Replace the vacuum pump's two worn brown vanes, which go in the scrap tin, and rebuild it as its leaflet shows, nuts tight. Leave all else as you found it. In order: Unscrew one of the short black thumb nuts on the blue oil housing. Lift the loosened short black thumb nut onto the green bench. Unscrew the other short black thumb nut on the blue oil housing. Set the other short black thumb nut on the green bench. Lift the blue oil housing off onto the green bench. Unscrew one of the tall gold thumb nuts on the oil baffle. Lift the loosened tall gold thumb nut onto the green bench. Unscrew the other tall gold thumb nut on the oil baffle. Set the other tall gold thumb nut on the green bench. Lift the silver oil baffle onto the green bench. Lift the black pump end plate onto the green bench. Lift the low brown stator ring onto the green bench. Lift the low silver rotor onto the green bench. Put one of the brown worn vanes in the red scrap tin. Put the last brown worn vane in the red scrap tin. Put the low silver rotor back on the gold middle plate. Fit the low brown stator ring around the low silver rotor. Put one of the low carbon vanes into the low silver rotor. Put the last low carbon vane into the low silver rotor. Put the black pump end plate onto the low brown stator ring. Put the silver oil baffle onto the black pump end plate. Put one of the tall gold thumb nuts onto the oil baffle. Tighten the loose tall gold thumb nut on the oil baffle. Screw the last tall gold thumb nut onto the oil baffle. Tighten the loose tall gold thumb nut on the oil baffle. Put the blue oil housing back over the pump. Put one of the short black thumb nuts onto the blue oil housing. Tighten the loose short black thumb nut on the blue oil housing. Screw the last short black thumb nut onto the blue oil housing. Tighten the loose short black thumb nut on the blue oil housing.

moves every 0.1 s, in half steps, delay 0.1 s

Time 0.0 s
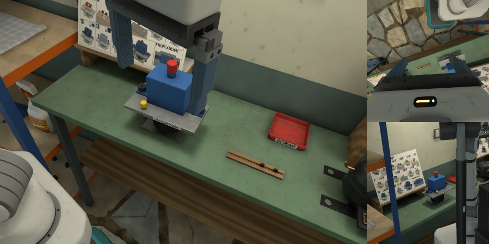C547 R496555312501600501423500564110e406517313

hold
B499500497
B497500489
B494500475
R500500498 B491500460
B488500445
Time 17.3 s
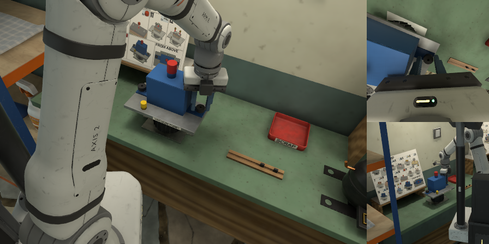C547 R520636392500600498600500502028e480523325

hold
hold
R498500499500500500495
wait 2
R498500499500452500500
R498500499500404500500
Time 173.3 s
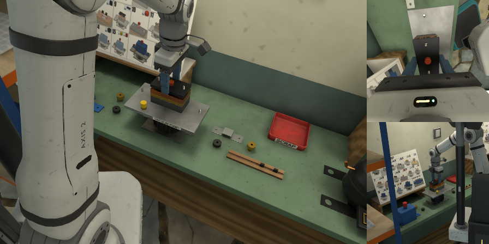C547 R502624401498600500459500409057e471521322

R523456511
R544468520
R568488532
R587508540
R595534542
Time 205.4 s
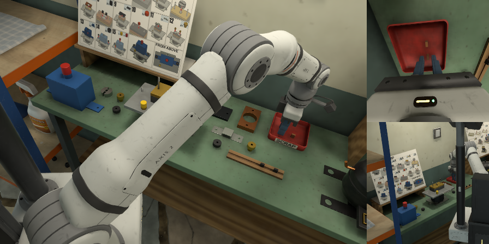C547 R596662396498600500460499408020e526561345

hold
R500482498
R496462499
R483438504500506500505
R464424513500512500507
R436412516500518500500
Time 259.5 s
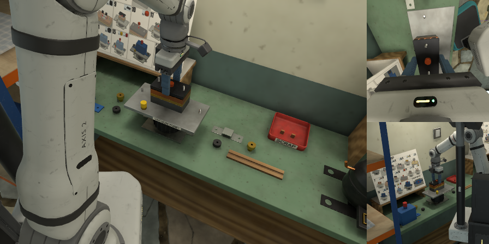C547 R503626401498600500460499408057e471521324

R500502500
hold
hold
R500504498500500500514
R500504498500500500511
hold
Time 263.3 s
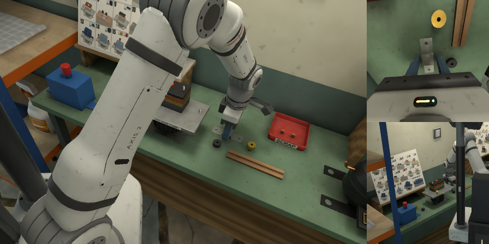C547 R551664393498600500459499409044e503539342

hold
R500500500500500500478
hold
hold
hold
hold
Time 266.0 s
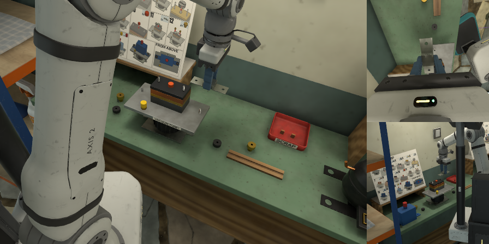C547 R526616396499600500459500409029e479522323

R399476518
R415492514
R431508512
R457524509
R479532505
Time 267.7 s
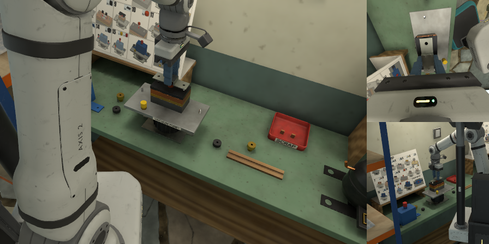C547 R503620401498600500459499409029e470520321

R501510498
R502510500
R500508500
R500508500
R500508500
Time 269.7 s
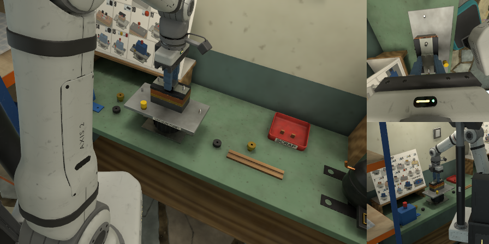C547 R503624401498600501460500409029e471521322

hold
R502502501
R500504500
hold
hold
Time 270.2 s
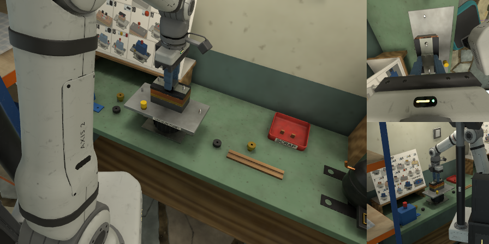C547 R503624401498600500460499409029e471521323

hold
R500500500
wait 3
R500500500500500500514
R500500500500500500512
hold
hold
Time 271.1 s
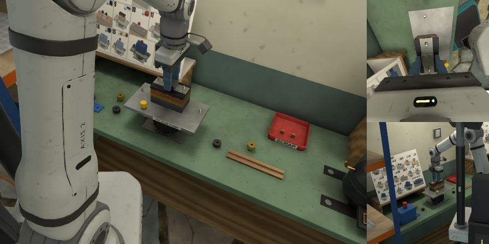C547 R503624401498600500459499409040e471521323

hold
hold
R502484500
R504470499
R511464495
R522468490
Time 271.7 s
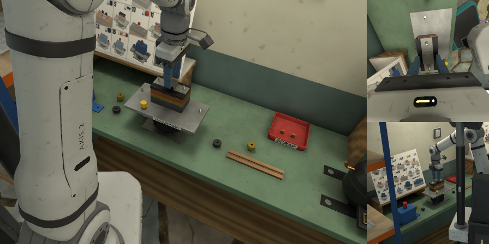C547 R503620401498600500459499409041e470521322

R547478482
R572490473
R594510466
R606526461500500498503
R609536458
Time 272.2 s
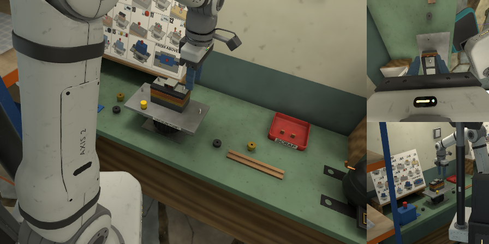C547 R521618394498600500459499409041e474520320

R609540458
R608546462500500498496
R605552465
R601562468
R597570467
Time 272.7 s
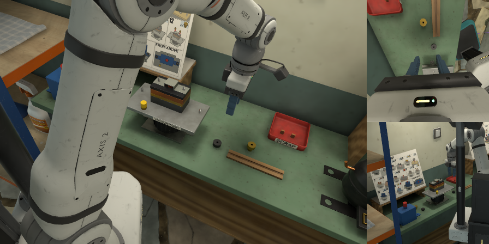C547 R549630384498600500460499409039e487525324

R586578472
R571582478
R547580488
R524572496
R508550500
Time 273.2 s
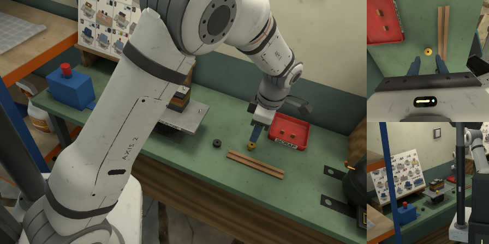C547 R567650378498600500459499409040e504534330

R500528500
R498512499
hold
hold
R498500500
hold
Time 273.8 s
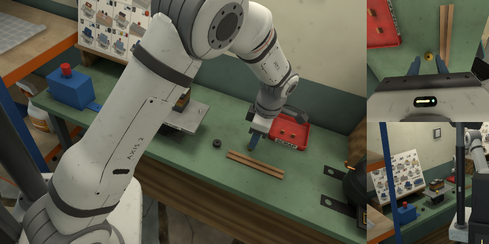C547 R567656378499600500460500409040e508537332

hold
hold
R498514499
R498528499
R498530499
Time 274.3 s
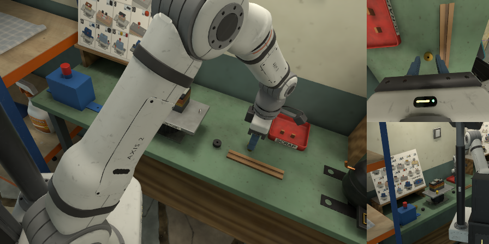C547 R567658378499600500460500409040e508537333

R498520500
hold
R500502500
R500500500500500500478
hold
hold
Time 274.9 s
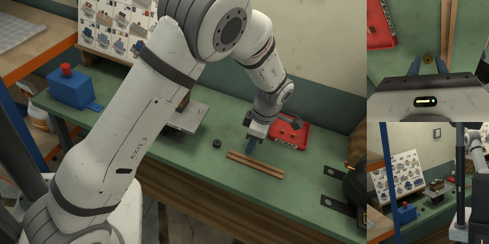C547 R567661378499600500460500409040e509539334

hold
hold
hold
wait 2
R496482499
R490462501500496500500
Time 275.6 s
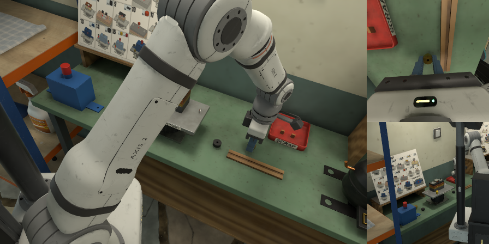C547 R567661378499600500460500409022e509539334

R473442507500490500500
R454428516500484502500
R433416521500478502500
R416410528500474500500
R408412530500470500500
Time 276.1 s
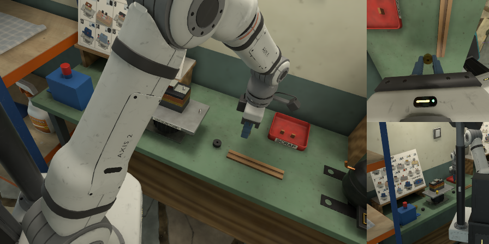C547 R557646381499600500470500405022e499531329

R407418532499468502500
R405422533499468502500
R402422535500468502500
R400426536500468502500
R404434535500468502500
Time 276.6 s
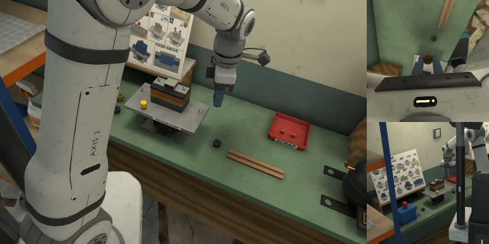C547 R532624390499600499498499400022e480522322

R417446530500472500500
R433460521500478500500
R454482514500484502500
R474502511500490502500
R489514505
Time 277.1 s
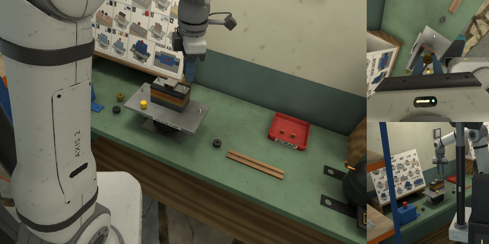C547 R512612397499600499521500402022e471519317

R498518500
R502514500
R502508500
R500504500
hold
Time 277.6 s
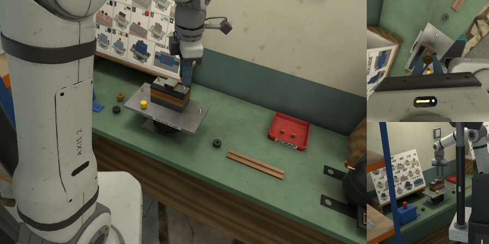C547 R511615398499600499522500403022e471520318

hold
hold
R500500500
R502502501
R502504501
R500506502
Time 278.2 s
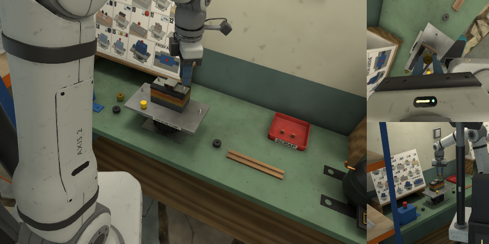C547 R511616398499600499522500403022e472520318

R498506500
R498504500
R500502500
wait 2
R498500499
hold
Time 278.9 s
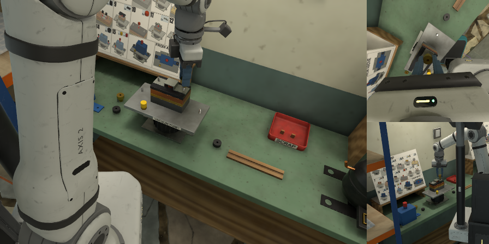C547 R511617398499600499522500403022e472520319

R501500498
R502500500
R499500502
hold
R500500498
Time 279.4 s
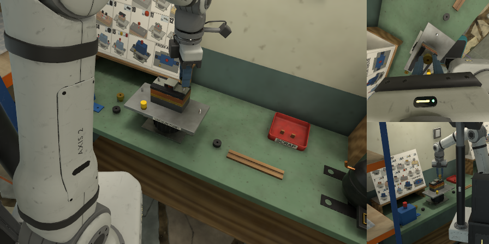C547 R511617398499600499522500403022e472520319

R501502498
R502502501
R503504503
R502504501
R500506500
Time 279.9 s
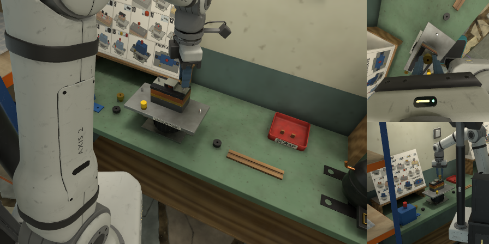C547 R511618398498600499522499403022e472520319

R502506500
R502506500
hold
R502500501
hold
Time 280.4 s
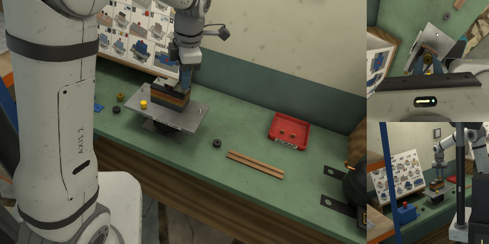C547 R511619398498600499522500403023e472520320

hold
R502500501500546500500
R500500502500594500500
R500500502500616500500
R500500502500618500500
R500500500500618500500
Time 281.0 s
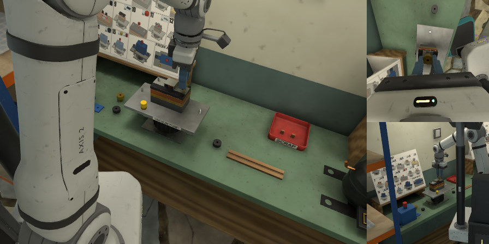C547 R511619397498600500469500405022e472520320

R502500500500616500500
R502500500500616500500
R502500500500616500500
R501500498500618500500
R500500498500618500500
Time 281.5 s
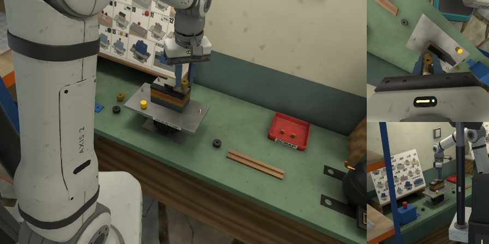C547 R511619395499600502402500482022e472520320

R500500498500616500500
R500500498500616500500
R500500498500616500500
R500500498500616500500
R500500498500618500500
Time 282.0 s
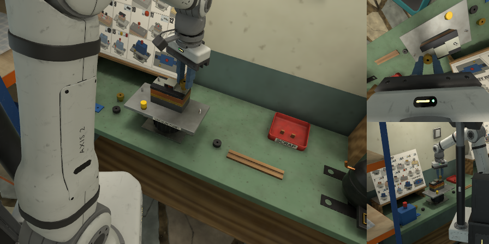C547 R509619394501600501437500577022e472520320

R500500498500618500500
R500500498500616500500
R500500500500616500500
R500500500500616500500
R500500500500616500500
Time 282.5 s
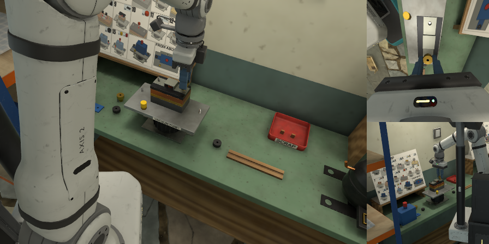C547 R507619395502600500537500593022e472520320

R500500500500618500500
R500500500500618500500
R500500500500616500500
R500500502500608500500
R500500502500570500500
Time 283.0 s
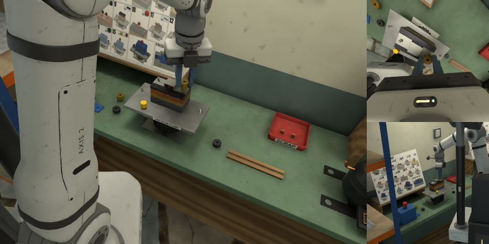C547 R507619398500600498599500512022e472520320

hold
R500500502500504500500
hold
hold
R500500502500500500515
R500500502500500500509
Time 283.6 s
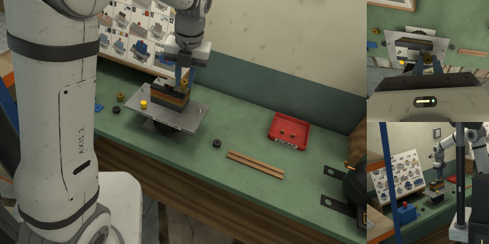C547 R508619398500600498598500480022e472520320

hold
R500500500500498500500
R500500500500490500500
R500500500500452500500
R498500500500410500500
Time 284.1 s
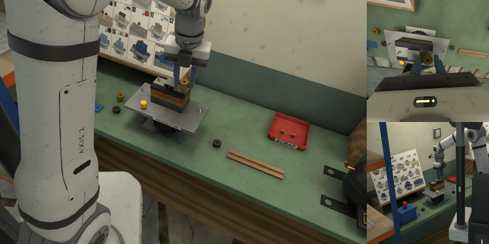C547 R508619398500600498599500483031e472520320

R498500499500390500500
R500500500500386500500
R500500500500384500500
R500500500500384500500
R500500500500384500500
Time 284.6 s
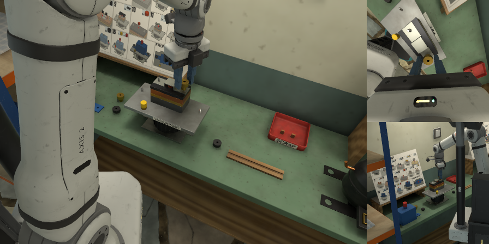C547 R506620396502600499572500570031e472520320

R500500500500386500500
R500500500500386500500
R500500498500384500500
R500500498498384500500
R500498500498386500500
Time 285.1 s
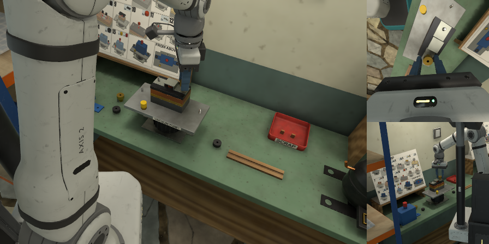C547 R507620394502600501474499597031e472520320

R500498502500386500500
R500498500500384500500
R500500500500384500500
R500500500500384500500
R502500500500386500500
